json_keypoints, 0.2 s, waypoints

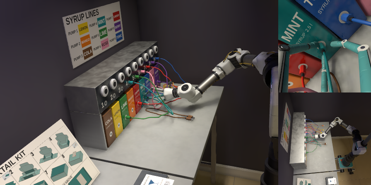R 777 -343 933, 96 -4 -28, -28 -15 -95, 34, tips 0 -22 199, 21 12 199, -21 11 199. Base. Camera 128 1101 1681, 40 -82 -41, -91 -39 -10
{"arm": {"points": [661.8, -338.3, 966.3, 784.6, -338.7, 958.5, 769.5, -346.8, 907.5], "thumb": [0.0, -22.1, 198.9], "index": [20.7, 12.2, 199.2], "middle": [-20.7, 11.4, 199.3]}, "base": [0.0, 0.0, 0.000]}

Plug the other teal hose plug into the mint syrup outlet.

{"arm": {"points": [664.1, -337.2, 965.3, 788.0, -336.9, 961.0, 770.1, -346.2, 901.6], "thumb": [0.0, -28.1, 199.9], "index": [21.7, 12.2, 199.1], "middle": [-26.7, 14.7, 199.8]}, "base": [0.1, -0.1, 0.000]}
